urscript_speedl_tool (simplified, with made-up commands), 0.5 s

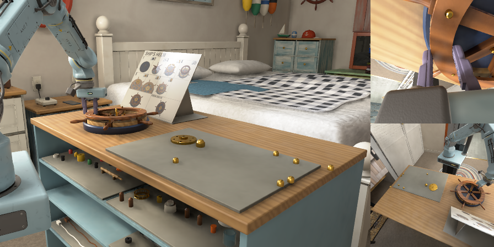R -372 275 1231, 1 100 -1, 100 -1 -4, 28. Base. Camera 332, 0 25 97, 100 -1 0

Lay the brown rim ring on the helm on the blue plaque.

speedl(in_tool([0.000, -0.001, 0.005, 0.00, 0.00, 0.00]), a=5)
rq_move(255)
set_base([0.000, 0.000, 0.000])
